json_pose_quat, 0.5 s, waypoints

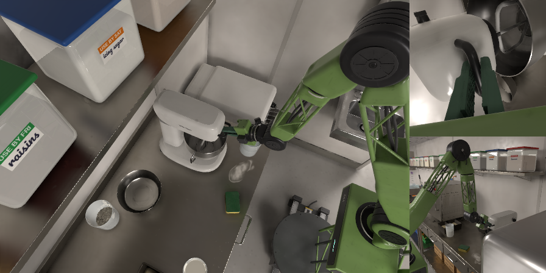R 754 -74 276, 84 -2 -55, -55 -1 -84, 11. Base. Camera 617 448 1205, 19 -44 -88, -90 -43 2
{"arm": {"position": [0.754, -0.074, 0.276], "rotation": [0.330, -0.622, 0.621, -0.344], "gripper": 0.011}, "base": [0.000, 0.000, 0.000]}

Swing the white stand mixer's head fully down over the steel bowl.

{"arm": {"position": [0.752, -0.072, 0.267], "rotation": [0.331, -0.619, 0.629, -0.334], "gripper": 0.033}}
